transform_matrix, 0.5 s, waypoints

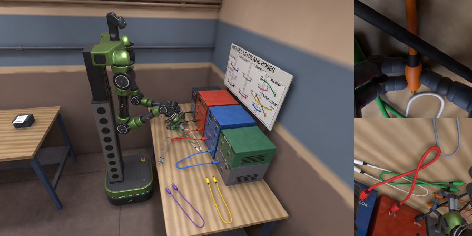R 422 -275 182, 20 24 -95, -76 65 0, 126, tips 0 -75 146, 12 74 146, -12 74 147. L 525 -14 3, 4 -21 -98, 98 18 0, 12, tips 0 15 128, 12 -16 130, -12 -12 130. Base. Camera 159 -1371 1061, 19 80 -56, 98 -20 4
right matrix: -0.616 -0.761 0.201 0.422 -0.723 0.648 0.238 -0.275 -0.312 0.002 -0.950 0.182; gripper: 0.126; thumb: 0.000 -0.075 0.146; index: 0.012 0.074 0.146; middle: -0.012 0.074 0.147
left matrix: -0.174 0.984 0.042 0.525 0.962 0.179 -0.206 -0.014 -0.210 0.004 -0.978 0.003; gripper: 0.012; thumb: 0.000 0.015 0.128; index: 0.012 -0.016 0.130; middle: -0.012 -0.012 0.130
base: 0.000 0.000 0.000

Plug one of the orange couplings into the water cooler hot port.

right matrix: -0.616 -0.761 0.201 0.421 -0.723 0.648 0.238 -0.275 -0.311 0.001 -0.950 0.182; index: 0.012 0.074 0.147
left matrix: -0.185 0.981 0.062 0.528 0.930 0.195 -0.311 -0.062 -0.317 0.000 -0.948 0.045; gripper: 0.000; thumb: 0.000 0.005 0.123; index: 0.012 -0.008 0.127; middle: -0.012 -0.006 0.127
